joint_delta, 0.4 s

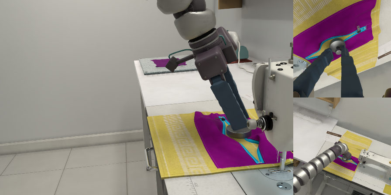R joints 43 32 10 1 11 19 -1, 508 -695 41, 29 -30 -91, 89 43 14, 30. Torso joints 223. Camera -78 -930 288, 72 63 -30, 64 -76 -7

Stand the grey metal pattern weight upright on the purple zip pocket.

R495495502505495498500500
